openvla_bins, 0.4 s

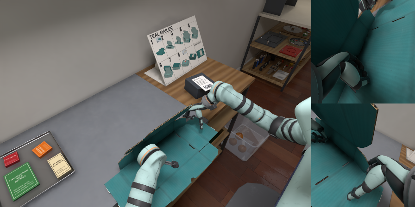R 161 93 905, -12 94 31, -83 -27 49, 60, tips 13 -10 103, 13 88 104, 5 37 62. L -9 236 810, 1 74 68, 13 67 -73, 1, tips 15 -30 89, 15 -50 89, 5 -36 61. Base. Camera 1575, 0 -73 -68

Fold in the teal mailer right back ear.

135 142 113 128 128 128 189 128 128 128 128 129 127 128 128 128 128 128 128 128 128 128 16 128 128 128 128 128 128 128 128 129 128 128 128
